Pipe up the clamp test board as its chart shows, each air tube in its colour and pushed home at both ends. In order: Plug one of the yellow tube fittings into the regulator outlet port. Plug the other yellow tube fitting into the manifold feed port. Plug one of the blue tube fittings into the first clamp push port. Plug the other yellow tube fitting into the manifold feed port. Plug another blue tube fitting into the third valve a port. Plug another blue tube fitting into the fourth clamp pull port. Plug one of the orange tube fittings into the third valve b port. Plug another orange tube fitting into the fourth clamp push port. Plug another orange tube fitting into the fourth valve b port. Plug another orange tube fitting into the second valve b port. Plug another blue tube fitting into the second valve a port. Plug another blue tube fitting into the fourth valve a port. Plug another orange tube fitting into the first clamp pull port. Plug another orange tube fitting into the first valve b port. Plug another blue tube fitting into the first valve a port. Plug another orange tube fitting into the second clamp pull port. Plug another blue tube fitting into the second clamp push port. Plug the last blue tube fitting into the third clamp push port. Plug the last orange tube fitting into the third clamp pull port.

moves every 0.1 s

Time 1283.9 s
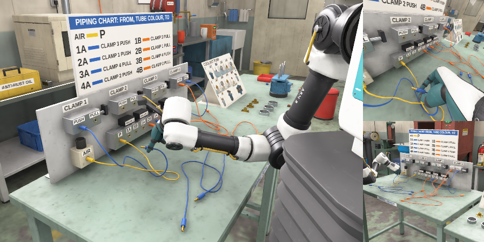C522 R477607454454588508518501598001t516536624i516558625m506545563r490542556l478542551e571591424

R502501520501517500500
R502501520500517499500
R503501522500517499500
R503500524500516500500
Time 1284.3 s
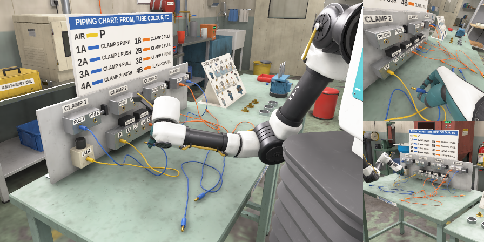C522 R478608464457589519542501591001t516536624i516558625m506545563r490542556l478542551e565589427

R504501527501514500500
R504500529500511500500
R505501531500507500500
R505501531
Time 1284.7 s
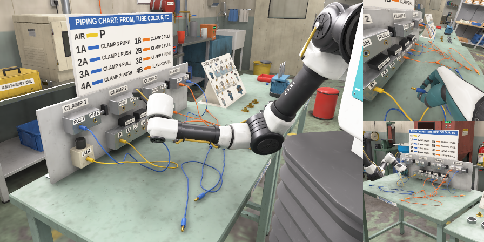C522 R479610476461588525556501583001t516536624i516558625m506545563r490542556l478542551e562585435

R505503530
R505503529
R504503528
R502503528
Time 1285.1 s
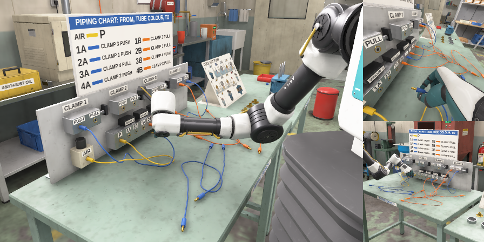C522 R481612489461588526556501583001t516536624i516558625m506545563r490542556l478542551e564581445

R500504529
R499504530
R497505529
R494505528
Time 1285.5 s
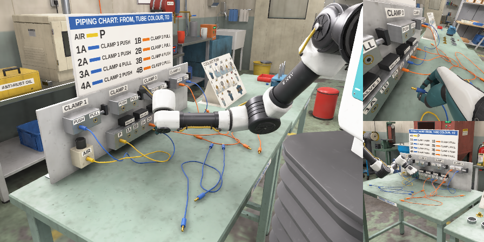C522 R480614501461588526556501583001t516536624i516558625m506545563r490542556l478542551e564577451

R490505523
R488504517
R488503510
R490502506
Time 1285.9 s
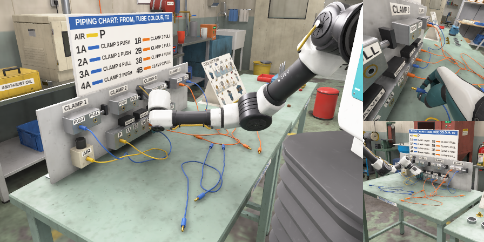C522 R476617510461589525556501583001t516536624i516558625m506545563r490542556l478542551e557575450

R494500503
R497499501
R499498500
hold
